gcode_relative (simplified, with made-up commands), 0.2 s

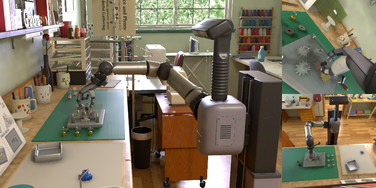R 599 -301 78, 0 0 -100, 100 0 0, 28, tips 12 19 105, 20 59 105, 6 59 105, -9 34 56. Base. Camera 428 1211 496, -6 -97 -23, -100 6 0

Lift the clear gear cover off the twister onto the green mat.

G91 G1 X0.0 Y-0.1 Z-3.3 A0.0 B0.0 C0.0 S27.6
